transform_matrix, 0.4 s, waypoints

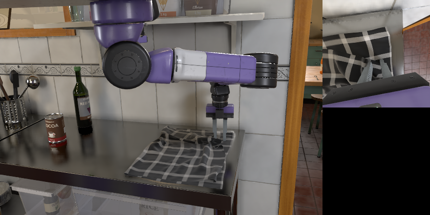R 781 235 897, 1 0 -100, 78 -63 0, 27. Camera 56 -740 1416, 41 86 -30, 90 -44 -5
matrix: 0.629 0.778 0.007 0.781 0.778 -0.629 0.002 0.235 0.006 0.004 -1.000 0.897; gripper: 0.027

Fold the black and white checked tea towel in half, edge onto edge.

matrix: 0.629 0.778 0.006 0.781 0.778 -0.629 0.002 0.235 0.005 0.003 -1.000 0.892; gripper: 0.019
